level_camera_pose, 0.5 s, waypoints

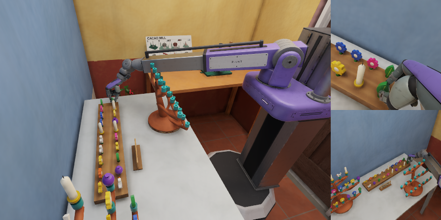R -294 608 903, 5 95 -31, -96 -3 -26, 0, tips 16 41 121, 16 61 122, 6 35 83, -8 29 72, -17 30 63. Base. Camera 1468, 2 60 80, 100 -4 0
R426652476505595469404497474000t500500500i500500500m500500500r500500500l500500500 B500500500

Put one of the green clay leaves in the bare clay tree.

R429644477t501516494i502488497m501498495r500498494l501500496
